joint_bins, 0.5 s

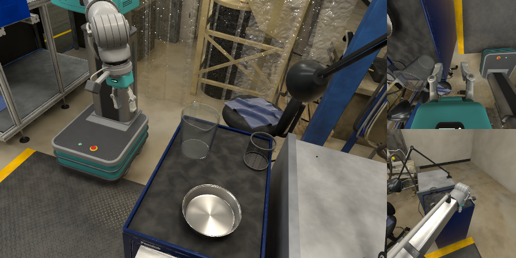R joints -39 195 195 6 -84 44, 729 574 190, 1 14 -99, -9 -99 -14, 35. Torso joints 793. Camera 1250 860 609, -76 -14 -63, -27 95 12

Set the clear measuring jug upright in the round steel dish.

120 163 163 138 145 146 127 128
